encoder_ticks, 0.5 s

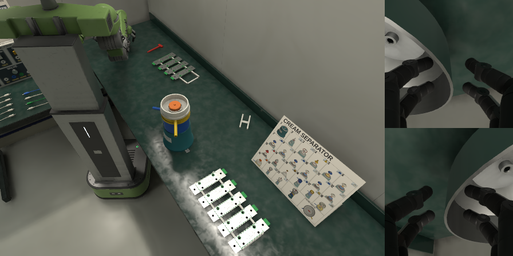R joints -9 34 25 45 148 95 71, 742 -107 882, 42 0 -91, 0 100 0, 40, tips 19 -28 147, 18 28 147, -18 27 147, -18 -28 147. L joints -9 31 35 34 149 91 73, 743 107 882, 42 0 -91, 0 100 0, 40, tips 19 28 147, 18 -28 147, -18 -28 147, -18 27 147. Torso joints 685. Base. Camera -1053 -612 1919, 64 1 -77, -1 -100 -2
1943,2429,2338,2557,3728,3124,2852,40,19,-28,147,18,28,147,-18,27,147,-18,-28,147,1943,2400,2450,2439,3747,3078,2874,40,19,28,147,18,-28,147,-18,-28,147,-18,27,147,685,0,0,2048

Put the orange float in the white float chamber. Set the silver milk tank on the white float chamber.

1944,2433,2335,2555,3731,3119,2853,40,19,-28,147,18,28,147,-18,28,147,-18,-28,147,1943,2400,2447,2440,3748,3074,2875,40,19,28,147,18,-28,147,-18,-28,147,-18,28,147,685,0,0,2048
